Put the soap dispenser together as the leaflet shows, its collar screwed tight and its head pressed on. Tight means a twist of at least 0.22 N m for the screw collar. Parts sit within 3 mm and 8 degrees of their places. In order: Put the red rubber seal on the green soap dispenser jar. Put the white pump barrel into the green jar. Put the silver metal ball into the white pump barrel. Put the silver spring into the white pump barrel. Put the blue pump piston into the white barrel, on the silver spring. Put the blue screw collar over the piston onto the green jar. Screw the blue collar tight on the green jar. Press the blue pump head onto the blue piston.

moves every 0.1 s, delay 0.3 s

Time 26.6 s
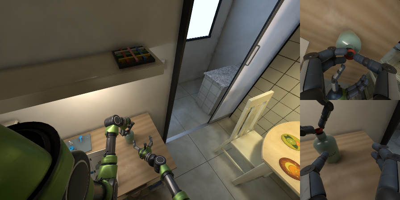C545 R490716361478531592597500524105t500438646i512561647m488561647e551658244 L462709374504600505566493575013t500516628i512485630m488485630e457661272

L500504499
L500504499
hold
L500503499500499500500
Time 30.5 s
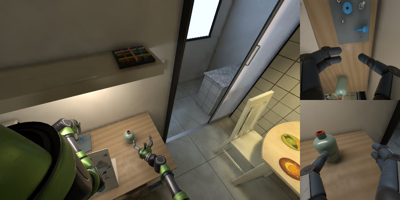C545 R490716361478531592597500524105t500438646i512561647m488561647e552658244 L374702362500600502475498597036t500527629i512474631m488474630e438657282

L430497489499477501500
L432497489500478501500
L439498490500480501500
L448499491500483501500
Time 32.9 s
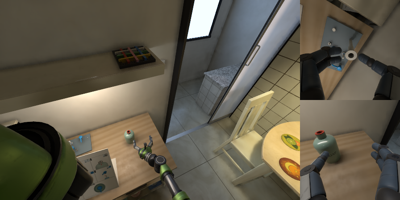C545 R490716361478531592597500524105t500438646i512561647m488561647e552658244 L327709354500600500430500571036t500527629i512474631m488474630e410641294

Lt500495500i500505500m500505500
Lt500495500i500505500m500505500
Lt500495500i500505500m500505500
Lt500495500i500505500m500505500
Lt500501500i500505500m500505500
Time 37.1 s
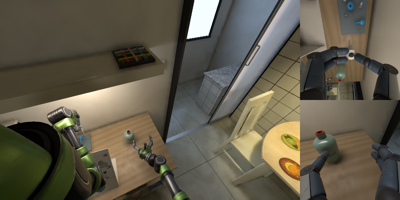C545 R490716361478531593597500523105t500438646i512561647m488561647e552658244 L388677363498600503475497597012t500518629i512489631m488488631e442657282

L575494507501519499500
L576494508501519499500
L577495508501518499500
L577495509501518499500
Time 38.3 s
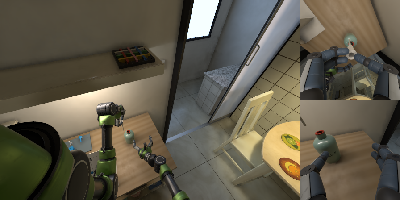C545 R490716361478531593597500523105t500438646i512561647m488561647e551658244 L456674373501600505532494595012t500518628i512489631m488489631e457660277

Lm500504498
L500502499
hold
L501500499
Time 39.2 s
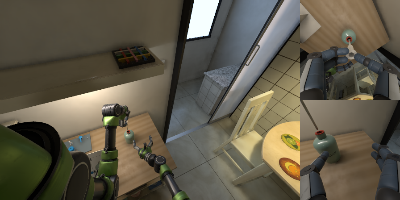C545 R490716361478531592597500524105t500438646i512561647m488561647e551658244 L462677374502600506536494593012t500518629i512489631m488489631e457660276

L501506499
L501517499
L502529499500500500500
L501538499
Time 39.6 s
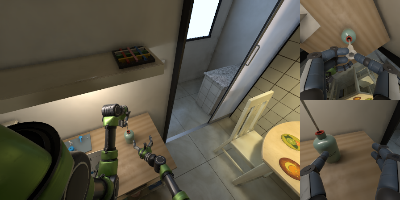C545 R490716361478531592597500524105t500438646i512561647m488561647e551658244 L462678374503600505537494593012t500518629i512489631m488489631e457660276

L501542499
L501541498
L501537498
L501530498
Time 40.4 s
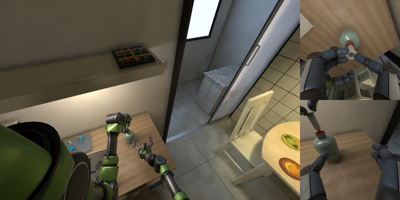C545 R490716361478531592597500524105t500438646i512561647m488561647e551658244 L462700374504600505536494593012t500518629i512489631m488489631e458661270

L500522498
L500518498
L500514498
L500508499
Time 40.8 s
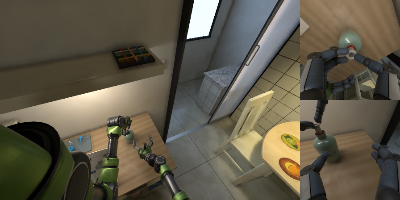C545 R490716361478531592597500524105t500438646i512561647m488561647e551658244 L462706374504600505536494593012t500518629i512489631m488489631e458661269

Lt500496498i500502499m500503499
Lt500499500i500501500m500501500
L501501500t500501500i500499500m500499500
Lt500502500i500497500m500497500
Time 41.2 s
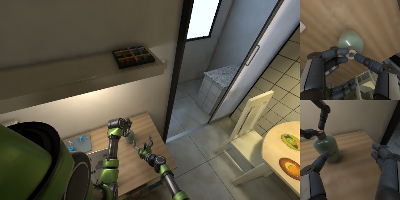C545 R490716361478531593597500524105t500438646i512561647m488561647e551658244 L462710374504600505536494593012t500518629i512490631m488489631e458661268

Lt500504500i500496500m500496500
Lt500505500i500495501m500495501
Lt500512500i500485500m500485500
Lt500508500i500482500m500482500
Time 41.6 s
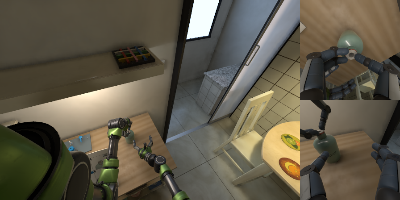C545 R490716361478531593597500524105t500438646i512561647m488561647e551658244 L462710374504600505536494593014t500519629i512489630m488488630e458661269

Lt500504500i500481500m500482500
Li500493500m500494500
Li500500501m500501500
L494493499i500504501
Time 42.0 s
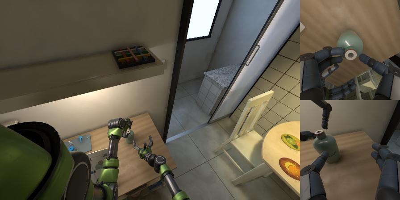C545 R490716361478531592597500524105t500438646i512561647m488561647e551658244 L462711374504600505536494593038t500529629i512474630m488474630e458661268

L483483499500498500500m500503500
L466476500499497501500t500492501i500507500m500507501
L451475501498495501500t500489501i500512500m500511501
L438478502498494501500t500488500i500512500m500512500
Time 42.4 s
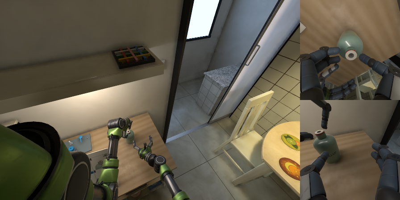C545 R490716361478531592597500524105t500438646i512561647m488561647e551658244 L461710374504600505536494593040t500529629i512472631m488472630e458661268

L431482501498493501500t500492500i500512500m500512500
L428487501498493502500t500497499i500502499m500502499
L426490501497493502500t500497500i500503500m500503500
L425494500497494502500t500498499i500502499m500501499
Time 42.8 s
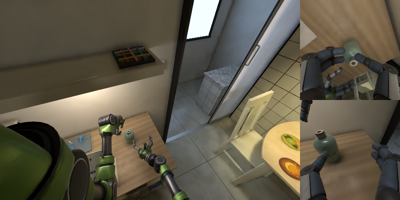C545 R490716361478531592597500524105t500438646i512561647m488561647e551658244 L443702375503600503531496595015t500516630i512485631m488484631e455661272

L425498500497494501500t500496498i500504499m500504499
L425504500498494501500t500499500i500501500m500501500
L426509501498493502500t500497499i500502499m500502499
L427514501498493502500t500500502i500501501m500501501
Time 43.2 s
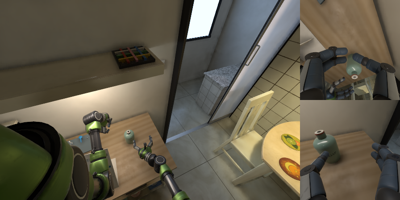C545 R490716361478531592597500524105t500438646i512561647m488561647e551658244 L423700375502600501525499597010t500514629i512487630m488486630e452660278

L430520500497493502500t500499500i500502500m500501500
L434528499497493501500t500500501i500500501m500501501
L439537499497493501500
L446546499498493501500
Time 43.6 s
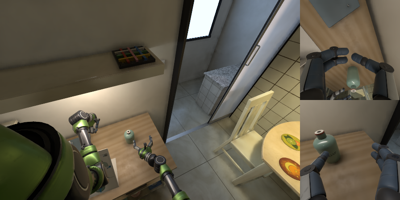C545 R490716361478531592597500524105t500438646i512561647m488561647e552658244 L397705375501600498517502599006t500512629i512489630m488488630e441656287

L455554500498493502500
L466556500498494502500
L479553500498495502500
L489544499499496501500
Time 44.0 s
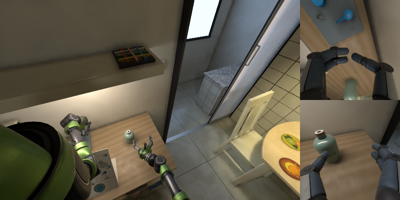C545 R490716361478531592597500524105t500438646i512561647m488561647e552658244 L381716375501600495510505599005t500512629i512489631m488489631e434652292

L497531499
L500519498
L501510499
L502506499
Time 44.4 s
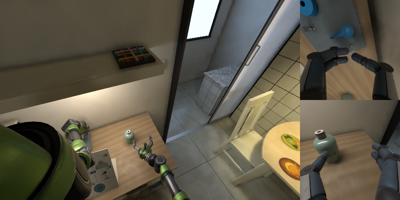C545 R490716361478531592597500524105t500438646i512561647m488561647e552658243 L373733376501600493505507600005t500512630i512489631m488489631e425646300

hold
hold
hold
L501499499
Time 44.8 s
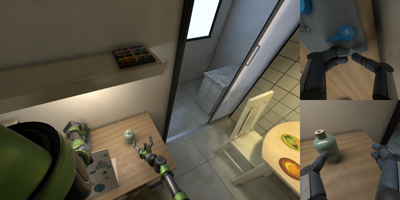C545 R490716361478531592597500524105t500438646i512561647m488561647e552658244 L374736376500600493504507600005t500512630i512489631m488489631e424645301

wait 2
L500503499
L500506499
L500508499
L501508498
L501506498
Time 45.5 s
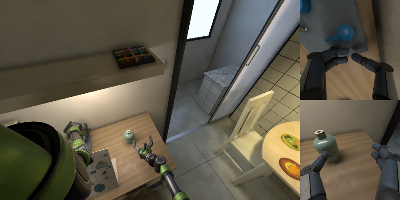C545 R490716361478531593597500524105t500438646i512561647m488561647e552658244 L374737376500600493504507600005t500512630i512489631m488489631e424645301

hold
hold
L501500499
hold
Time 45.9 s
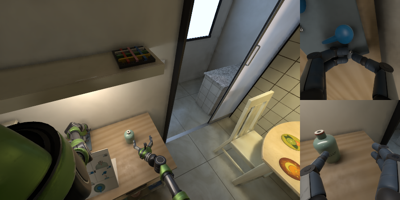C545 R490716361478531592597500524105t500438646i512561647m488561647e552658244 L374740376500600493504507600005t500512630i512489631m488489631e423644303

hold
hold
Lt500501500
hold
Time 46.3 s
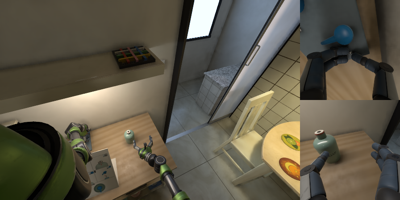C545 R490716361478531593597500524105t500438646i512561647m488561647e552658244 L374740376500600493504507600005t500511629i512489631m488489631e423643303

hold
hold
L501498499
L500497499t500501501
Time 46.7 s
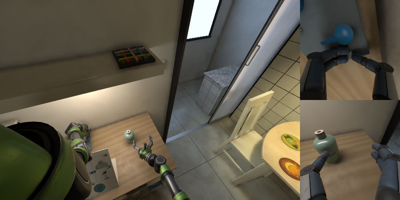C545 R490716361478531592597500524105t500438646i512561647m488561647e552658244 L374740376500600493504507600005t500512629i512489631m488489631e423643303

hold
L500497499
L500497499
L500498499500499501500t500499500
hold
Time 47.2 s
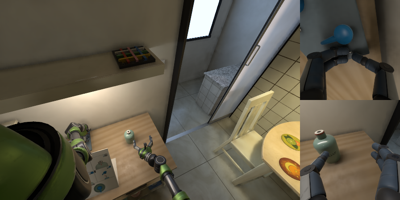C545 R490716361478531592597500524105t500438646i512561647m488561647e552658244 L374740376500600493504507600006t500513630i512489631m488489631e423643303

L501499499
L501500499
hold
L501500499
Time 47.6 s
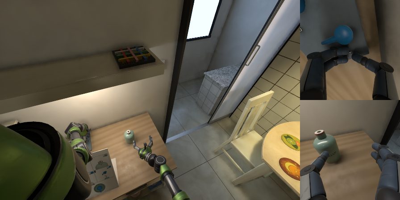C545 R490716361478531593597500524105t500438646i512561647m488561647e552658244 L373740376500600493503507600006t500512630i512489631m488489631e423644303

L501500499t500501500
hold
Lt500501500
hold
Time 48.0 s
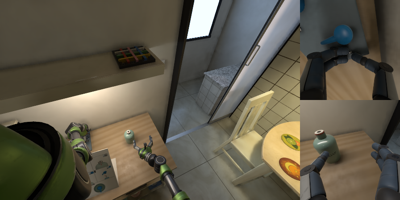C545 R490716361478531592597500524105t500438646i512561647m488561647e552658244 L373740376500600493503507600005t500511630i512489631m488489631e423643303

hold
Lt500496501i500505500m500505500
hold
Lt500496501i500505500m500505500
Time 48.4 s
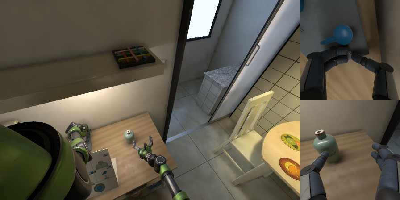C545 R490716361478531592597500524105t500438646i512561647m488561647e552658244 L374740376500600493503507600005t500511629i512489631m488489631e423643303

Lt500500499i500501499m500500499
Lt500500499m500500499
Li500501498
Lt500498500i500503499m500501500
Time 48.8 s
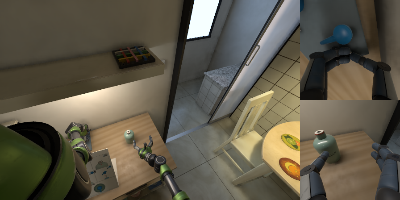C545 R490716361478531593597500524105t500438646i512561647m488561647e552658244 L373740376499600493503507600000t500508630i512492632m488494631e423643303

hold
hold
hold
hold
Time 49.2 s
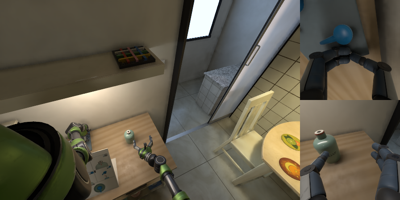C545 R490716361478531592597500524105t500438646i512561647m488561647e552658244 L374740376500600493503507600000t500508629i512492631m488494630e423643303

hold
hold
hold
L500498499
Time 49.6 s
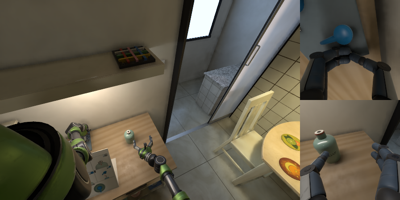C545 R490716361478531593597500524105t500438646i512561647m488561647e552658244 L374740376499600493503507600000t500507629i512492631m488494630e423643303

L500497499
L500496499
L501495498
L501494498
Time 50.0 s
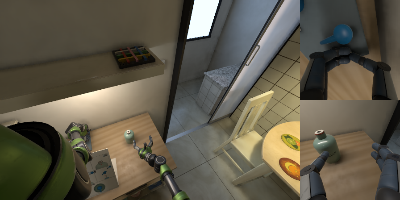C545 R490716361478531592597500524105t500438646i512561647m488561647e552658244 L373740376500600493503507600000t500507629i512492632m488494630e423643303

L501492498
L501490499
L501489499
L501491499
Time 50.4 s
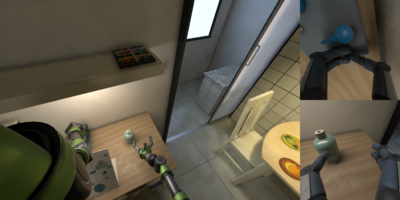C545 R490716361478531592597500524105t500438646i512561647m488561647e552658244 L374739376499600493503507600000t500507629i512492632m488494630e424644303

hold
hold
hold
hold
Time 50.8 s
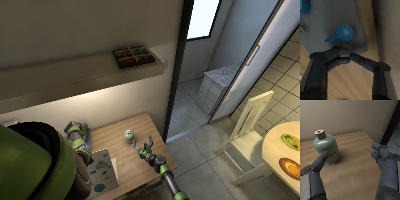C545 R490716361478531592597500524105t500438646i512561647m488561647e552658244 L374737376500600493503507600000t500507629i512492632m488494630e425645301

L502482499500506500500
L505466499500513500500
L512452498500519500500
L520446497500522499500
L528444496500524499500
